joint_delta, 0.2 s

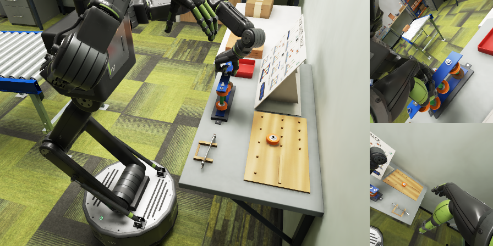R joints 126 36 -69 102 -87 110 -114, 405 -135 1282, 0 0 -100, 100 0 0, 96, tips 15 -12 123, 21 106 124, 4 106 125, -13 107 122, -28 104 102. L joints 100 26 -110 74 118 -111 -154, 458 207 945, 0 0 -100, 94 -35 0, 2, tips 18 -34 105, 19 -58 107, 6 -44 73, -9 -40 64, -21 -39 58. Torso joints 400. Base. Camera 595 -816 1599, -22 71 -67, 96 27 -3

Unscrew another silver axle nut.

R499500500501499499501500 L497510497474546520575498t500496499i501506497m500500497r500500497l501500498 T501 B500500500
